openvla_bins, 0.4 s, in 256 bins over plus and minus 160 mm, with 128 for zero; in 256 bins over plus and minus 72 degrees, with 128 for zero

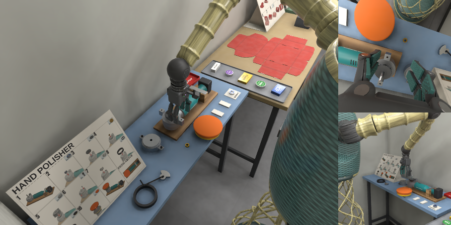R 44 5 1094, 4 71 70, -59 58 -56, 77. Base. Camera 929, -4 -71 -71

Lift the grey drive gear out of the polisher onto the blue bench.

108 108 154 128 128 128 182 128 128 128
